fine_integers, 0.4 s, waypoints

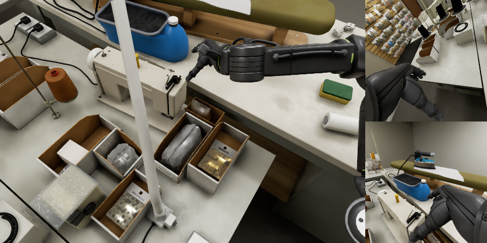R 338 -660 363, 57 -26 -78, -34 -94 7, 60, tips 12 -11 103, 12 87 104, 5 36 62, -8 34 55, -18 33 50. L 557 -17 295, 0 0 -100, -100 0 0, 81, tips 13 10 103, 18 -89 104, 3 -89 105, -11 -90 102, -24 -88 86. Camera 455 -185 835, -11 -53 -84, -98 17 2
33839,-66010,36286,27738,-4557,9470,5977,1228,-1057,10314,1237,8716,10441,536,3644,6194,-815,3407,5540,-1784,3302,5032,55669,-1720,29505,22224,-22202,-46,8060,1263,1029,10332,1775,-8898,10427,332,-8947,10526,-1056,-9014,10208,-2367,-8786,8575

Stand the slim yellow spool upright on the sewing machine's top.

done
